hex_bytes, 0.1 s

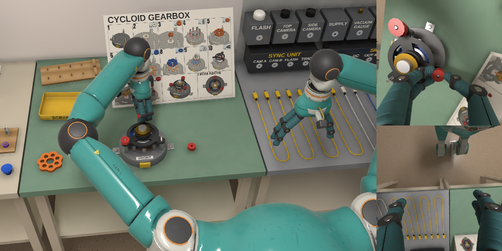R 333 875 815, 0 100 0, -99 0 -13, 126, tips 0 -75 146, 12 74 147, -12 74 147. L -106 992 996, 1 100 -3, -45 3 89, 16, tips 0 17 145, 12 -16 147, -12 -16 146. Base. Camera 1081, 3 72 69, 100 -4 0

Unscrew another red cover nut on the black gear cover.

8008008008008008000008008008008008008008008008008107FE8008017EE52EFE7800800800800800800800800800800800800
